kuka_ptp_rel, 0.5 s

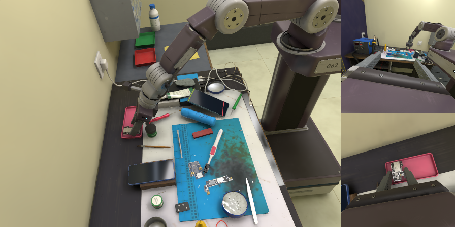R joints 76 70 63 155 -20 39, 177 -791 20, -2 -50 -87, -100 4 0, 41. L joints 26 56 97 63 99 18, 410 102 233, -3 -100 -7, -99 4 -11, 110. Torso joints 620. Camera 745 -611 699, -67 -4 -74, 6 99 -11

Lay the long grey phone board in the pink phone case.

R: PTP_REL {A1 -0.71, A2 -3.61, A3 3.39, A4 -0.70, A5 -0.45, A6 1.20}
R: GRIP(55.8)
L: PTP_REL {A1 0.09, A2 0.08, A3 -0.10, A4 -0.06, A5 0.08, A6 0.00}
